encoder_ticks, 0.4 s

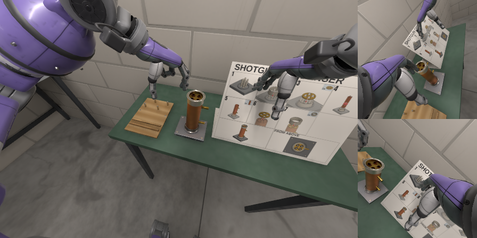R joints 126 55 -80 125 -108 80 -124, 487 -131 232, 0 0 -100, 96 26 0, 96, tips 15 -12 123, 21 106 124, 4 106 125, -13 107 122. L joints 102 58 -49 127 85 -81 21, 441 135 239, 1 -1 -100, -71 70 -1, 78, tips 15 0 125, 24 -93 125, 6 -93 125, -10 -41 66. Torso joints 394. Head 17 50. Camera 172 23 450, 62 19 -76, 29 -96 0
3486,2672,1141,3466,824,2954,638,96,15,-12,123,21,106,124,4,106,125,-13,107,122,3211,2713,1489,3496,3017,1126,2288,78,15,0,125,24,-93,125,6,-93,125,-10,-41,66,394,2243,2613

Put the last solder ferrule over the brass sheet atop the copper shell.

3486,2672,1141,3466,824,2955,638,96,15,-12,123,21,106,124,4,106,125,-13,107,122,3196,2763,1511,3519,3051,1136,2270,78,15,0,125,24,-93,125,6,-93,125,-10,-41,66,394,2243,2613
